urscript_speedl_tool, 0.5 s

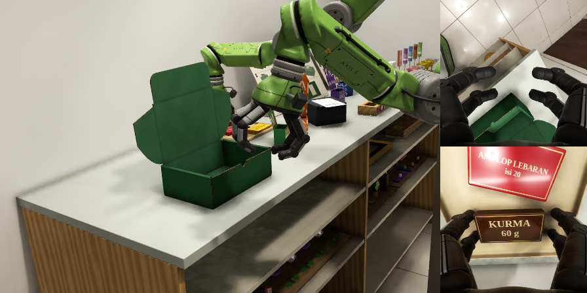R -39 479 1712, -1 100 0, -63 0 -78, 110, tips 19 -64 147, 18 63 147, -18 64 147, -18 -63 147. L 59 309 878, -33 94 -9, -91 -34 -24, 47, tips 18 31 131, 18 -31 130, -18 -31 131, -18 31 131. Base. Camera 1297, -2 31 95, 100 7 0

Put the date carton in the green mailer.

speedl(in_tool([0.000, 0.001, -0.002, 0.00, 0.00, 0.00]), a=5) # right
rq_move(56) # right
set_thumb([0.000, 0.011, 0.000]) # right
set_index([0.000, -0.012, 0.000]) # right
set_middle([0.000, -0.009, -0.002]) # right
set_ring([0.000, 0.013, 0.000]) # right
speedl(in_tool([0.000, 0.000, 0.000, 0.00, 0.00, 0.00]), a=5) # left
rq_move(160) # left
set_thumb([0.000, 0.000, 0.000]) # left
set_index([0.000, 0.000, 0.000]) # left
set_middle([0.000, 0.000, 0.000]) # left
set_ring([0.000, 0.000, 0.000]) # left
set_base([0.000, 0.000, 0.000])
